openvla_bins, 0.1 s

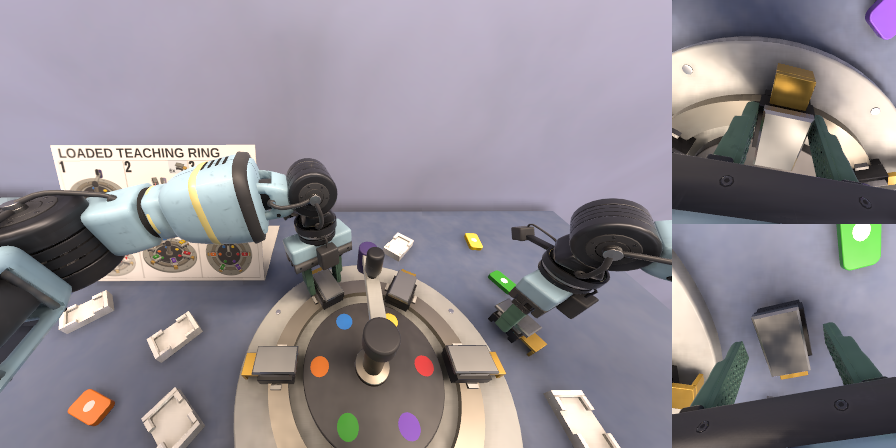R 341 169 417, 0 75 66, 91 -26 31, 72. L -24 116 451, 7 82 57, 86 -33 38, 47. Base. Head 0 41. Camera 449, 0 -75 -66

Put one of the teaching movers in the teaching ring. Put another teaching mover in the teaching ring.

128 130 130 129 128 128 168 128 130 130 128 128 128 89 128 128 128 128 128
